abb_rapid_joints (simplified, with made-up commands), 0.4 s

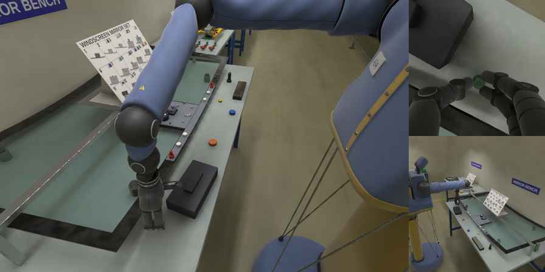R joints 91 0 -113 91 -67 0 74, 672 197 55, 1 0 -100, -30 95 0, 11, tips 0 -17 176, 15 16 178, -15 15 178. Torso joints 819. Base. Camera 444 540 701, 17 -76 -63, -98 -22 0
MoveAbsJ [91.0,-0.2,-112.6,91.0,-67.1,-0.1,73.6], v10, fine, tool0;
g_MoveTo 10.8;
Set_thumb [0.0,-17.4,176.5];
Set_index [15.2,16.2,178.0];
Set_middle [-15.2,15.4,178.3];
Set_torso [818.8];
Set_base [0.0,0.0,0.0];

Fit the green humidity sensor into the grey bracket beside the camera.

MoveAbsJ [95.9,6.5,-113.1,96.7,-66.7,2.8,66.0], v300, fine, tool0;
g_MoveTo 0.0;
Set_thumb [0.0,-7.8,173.4];
Set_index [15.2,10.0,176.0];
Set_middle [-15.2,7.7,175.5];
Set_torso [817.8];
